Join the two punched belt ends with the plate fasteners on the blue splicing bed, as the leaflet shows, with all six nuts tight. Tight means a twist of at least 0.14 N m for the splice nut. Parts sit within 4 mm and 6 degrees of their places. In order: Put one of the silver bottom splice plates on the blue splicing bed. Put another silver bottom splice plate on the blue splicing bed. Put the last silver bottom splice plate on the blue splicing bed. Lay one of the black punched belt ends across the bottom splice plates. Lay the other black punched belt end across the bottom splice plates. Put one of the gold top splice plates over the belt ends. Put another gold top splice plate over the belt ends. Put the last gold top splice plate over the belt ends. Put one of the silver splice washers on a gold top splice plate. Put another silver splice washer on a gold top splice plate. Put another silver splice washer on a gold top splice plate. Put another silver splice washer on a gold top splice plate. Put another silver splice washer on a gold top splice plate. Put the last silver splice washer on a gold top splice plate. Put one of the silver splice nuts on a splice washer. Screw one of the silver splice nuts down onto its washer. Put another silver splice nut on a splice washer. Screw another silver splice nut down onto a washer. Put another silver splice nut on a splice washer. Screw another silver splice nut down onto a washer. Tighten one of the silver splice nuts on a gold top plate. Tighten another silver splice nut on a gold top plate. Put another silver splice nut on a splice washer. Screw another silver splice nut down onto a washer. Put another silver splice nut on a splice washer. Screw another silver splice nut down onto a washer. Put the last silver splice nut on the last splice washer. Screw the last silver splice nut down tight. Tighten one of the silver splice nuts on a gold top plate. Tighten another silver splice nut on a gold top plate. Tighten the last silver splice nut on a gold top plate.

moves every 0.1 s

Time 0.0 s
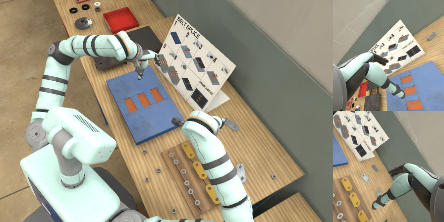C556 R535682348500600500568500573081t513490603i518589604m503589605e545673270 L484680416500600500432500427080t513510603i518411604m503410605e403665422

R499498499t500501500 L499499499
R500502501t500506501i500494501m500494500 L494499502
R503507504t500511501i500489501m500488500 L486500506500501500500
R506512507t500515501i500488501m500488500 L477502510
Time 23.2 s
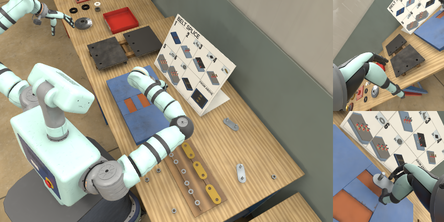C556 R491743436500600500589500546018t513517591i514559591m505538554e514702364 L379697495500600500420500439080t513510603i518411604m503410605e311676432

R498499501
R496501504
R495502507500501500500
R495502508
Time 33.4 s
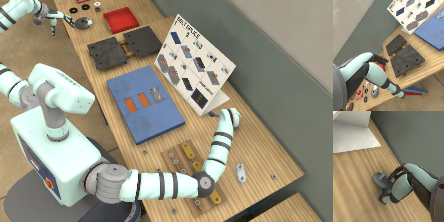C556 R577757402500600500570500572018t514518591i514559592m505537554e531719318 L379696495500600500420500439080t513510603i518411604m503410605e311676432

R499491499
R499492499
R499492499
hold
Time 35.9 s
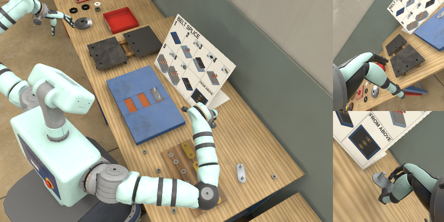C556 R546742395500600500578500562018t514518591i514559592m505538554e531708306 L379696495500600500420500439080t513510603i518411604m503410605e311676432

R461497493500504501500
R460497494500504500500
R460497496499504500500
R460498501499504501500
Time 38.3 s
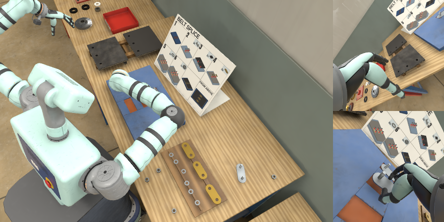C556 R472745434500600499589500546018t514518591i514559592m505538554e506697372 L379697495500600500420500439080t513510603i518411604m503410605e311676432

R500500498501500500500t499502499i501495498
R500498498
hold
hold
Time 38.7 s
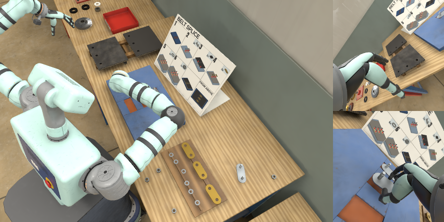C556 R472746434500600500589500546018t513518591i515559592m505538554e506698372 L379696495500600500420500439080t513510603i518411604m503410605e311676432

hold
hold
hold
R501498498
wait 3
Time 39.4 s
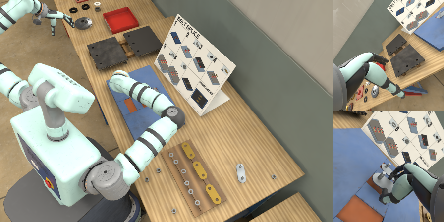C556 R472746434500600500589500546018t513518591i515559592m505538554e506698372 L379696495500600500420500439080t513510603i518411604m503410605e311676432

R501500498500501500500
R502503497500502500500
R501506497e500509500
R501507497500501500500e500511500
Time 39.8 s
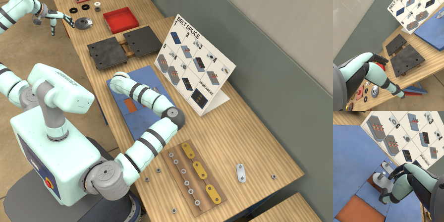C556 R473748433500600500590500544018t513518591i515559592m505538554e506699372 L379696495500600500420500439080t513510603i518411604m503410605e311676432

R501507498
R501506498
R500503498
R500502498
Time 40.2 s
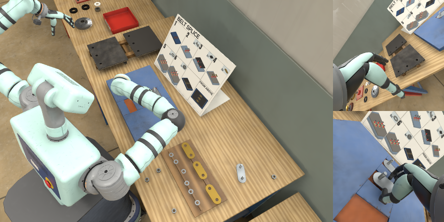C556 R473751433500600499590500543018t513518591i515559592m505538554e507702372 L379697495500600500420500439080t513510603i518411604m503410605e311676432

hold
R500499499
hold
hold
hold
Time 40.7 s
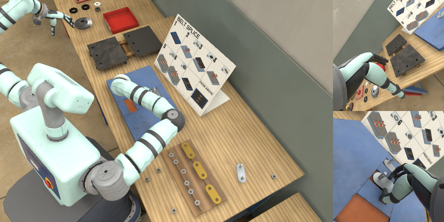C556 R473752433500600499590500543018t513518591i515559592m505538554e507702372 L379696495500600500420500439080t513510603i518411604m503410605e311676432

R499499499
hold
hold
R499498499
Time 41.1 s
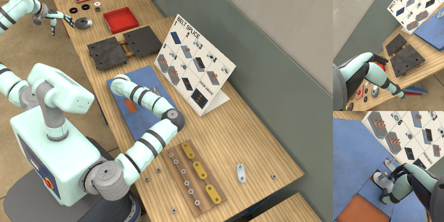C556 R473752433500600499590500543018t513518591i515559592m505538554e506702372 L379697495500600500420500439080t513510603i518411604m503410605e311676432

hold
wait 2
Rt500501499i500498499
Rt501500500i500499500
Rt500499500i500501500
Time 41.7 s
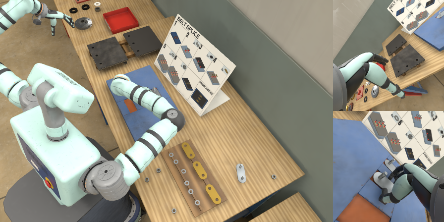C556 R473752433500600499590500543018t514518591i515559592m505538554e506702372 L379697495500600500420500439080t513510603i518411604m503410605e311676432

Rt500498500i500502500
Rt499495500i499506500m500499502
R500499499t499493500i499508500m500500505
Rt499495500m500499506
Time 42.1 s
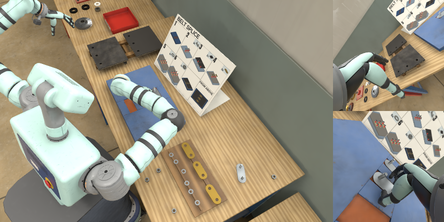C556 R473752434500600499590500543025t513513591i514564592m505537556e506702372 L379696495500600500420500439080t513510603i518411604m503410605e311676432

Rm500500505
Ri499502500m500500504
hold
hold
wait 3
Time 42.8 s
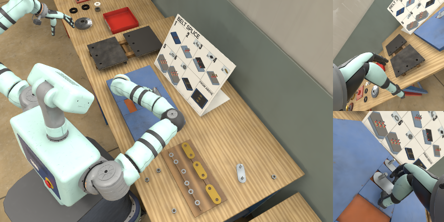C556 R473752434500600499590500543029t513511591i513568592m505537562e506702372 L379696495500600500420500439080t513510603i518411604m503410605e311676432

R501489498
R501479498
R501471497
R505468494
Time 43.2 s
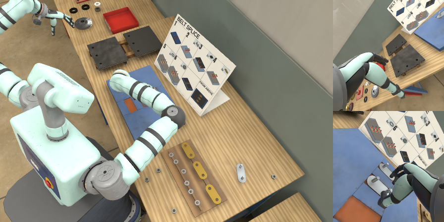C556 R473744433500600500590500543029t513511591i513568592m505537562e507696372 L379697495500600500420500439080t513510603i518411604m503410605e311676432

R517476484500502500500e512475484
R530488473500504500500e522483473
R536495468500505500500e526494468
R538499467500505500500e526501466
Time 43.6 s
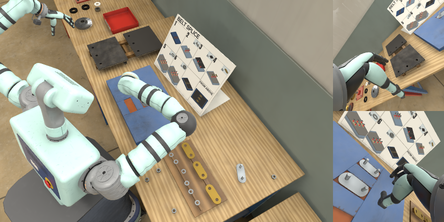C556 R486738422500600501592500538029t513511591i513568592m505537562e515689361 L379696495500600500420500439080t513510603i518411604m503410605e311676432

R537501467499505500500e524503464
R536501466499505500500e522503462
R536499466499505500500e519503460
R537499467499505500500e517505459
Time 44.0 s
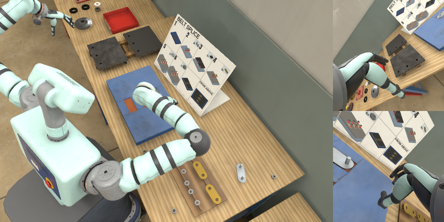C556 R503738408500600500595500531029t513511591i513568592m505537562e525690343 L379696495500600500420500439080t513510603i518411604m503410605e311676432

R538499468500505500500e514506458
R538501468500505500500e511508458
R537500468499505499500
R536500467499505499500
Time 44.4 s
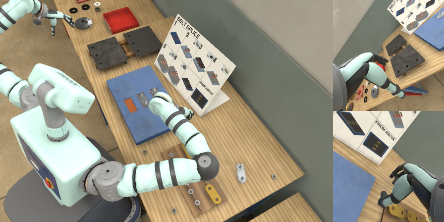C556 R519739394500600500597500524029t513511591i513568592m505537562e531692324 L379696495500600500420500439080t513510603i518411604m503410605e311676432

R535500467500505500500
R535499467500505500500
R536499468500505500500e497506462
R536499468500505500500
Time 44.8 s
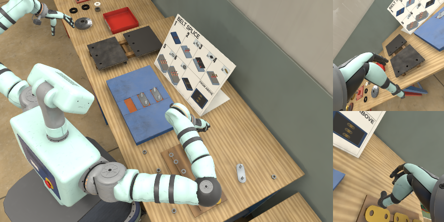C556 R533739382499600500598501518029t513511591i513568592m505537562e530693305 L379696495500600500420500439080t513510603i518411604m503410605e311676432

R536499468500505499500
R536499468499504499500
R537499468499504499500
R537500468500505500500
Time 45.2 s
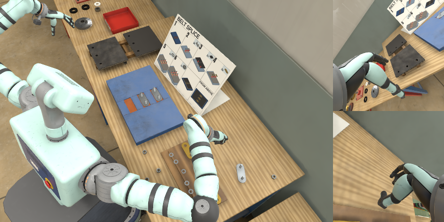C556 R552740366500600499599500510029t513511591i513568592m505537562e526691290 L379696495500600500420500439080t513510603i518411604m503410605e311675432

R536499468501505500500
R535498468500505499500
R535499467500505499500
R535501467500505500500
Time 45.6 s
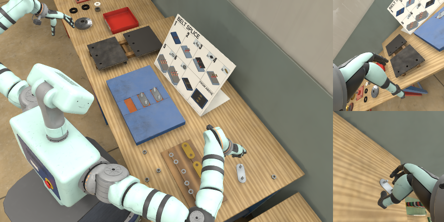C556 R566740354500600500600500504029t513511591i513568592m505537562e522688281 L379696495500600500420500439080t513510603i518411604m503410605e311675432

R534505469500504500500
R530510474500504499500
R518518484
R507524494
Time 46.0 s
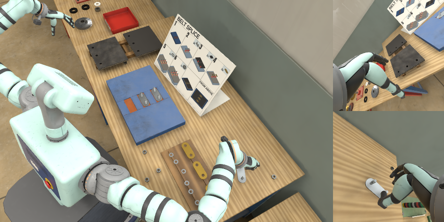C556 R579747343499600500600501499029t513511591i513568592m505537562e520688278 L379696495500600500420500439080t513510603i518411604m503410605e311675432

R502521499
R500514500
R498506500
R498501499
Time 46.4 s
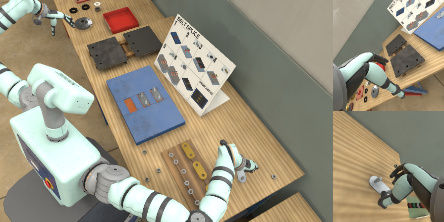C556 R579752343500600500600500499029t513511591i513568592m505537562e521690279 L379696495500600500420500439080t513510603i518411604m503410605e311675432

hold
hold
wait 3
R499498501
hold
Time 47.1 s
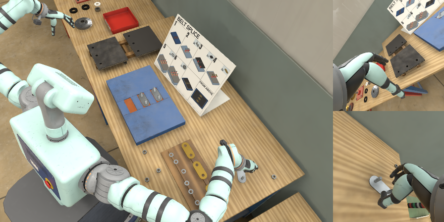C556 R579752344500600500600500499029t513511591i513568592m505537562e521691279 L379696495500600500420500439080t513510603i518411604m503410605e311675432

hold
hold
R499504499
R499508499
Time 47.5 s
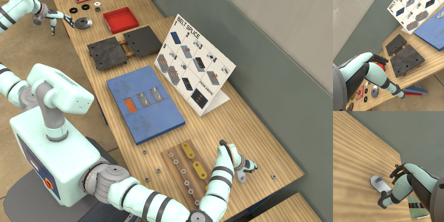C556 R579754344500600500600500499029t513511591i513568592m505537562e522691279 L379696495500600500420500439080t513510603i518411604m503410605e311675432

R500510499
R500510499
R499508499
R499507499
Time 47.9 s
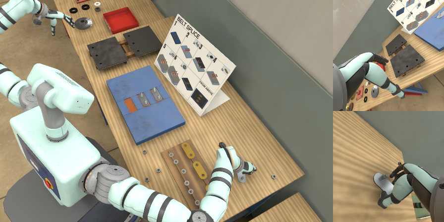C556 R579758344500600500600500499029t513511591i513568592m505537562e522693280 L379696495500600500420500439080t513510603i518411604m503410605e311675432

R499505499
R499503499
hold
R499501500
Ri500499500
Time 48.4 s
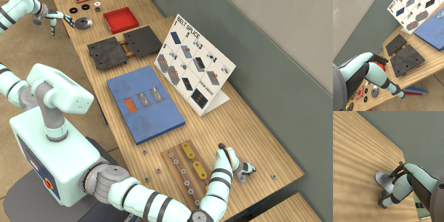C556 R579760344500600500600500499029t512511591i513568591m505537562e522693280 L379696495500600500420500439080t513510603i518411604m503410605e311675432

hold
Rt501504500i500497500
Rt502506500i501495500
R500500499
Ri501495501
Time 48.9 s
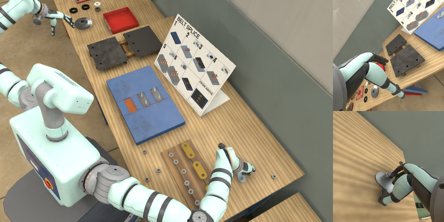C556 R579760344500600500600500499022t514516591i514564591m505537562e523694280 L379696495500600500420500439080t513510603i518411604m503410605e311675432

Ri500495501
Rt500501500
Rt499496500i500495500
Rt499498500i500499500
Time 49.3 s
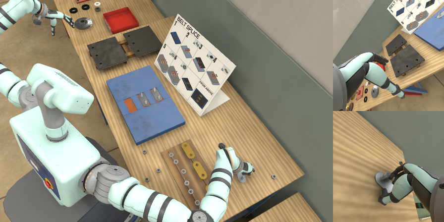C556 R579760344500600500600500499021t513515591i514559591m505537562e523693280 L379696495500600500420500439080t513510603i518411604m503410605e311675432

Rt500501499i501497499m500500499
R499500499t500504499m500500497
Rt500504499i500497499
Rt500504499i500496499m500500497
Rm500500497
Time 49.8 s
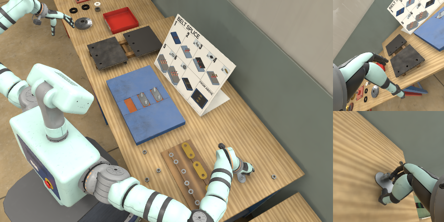C556 R579760344500600500600500499019t513517590i514559591m505537559e523694280 L379696495500600500420500439080t513510603i518411604m503410605e311675432

hold
R500497499m500500497
R500494498
R500491498
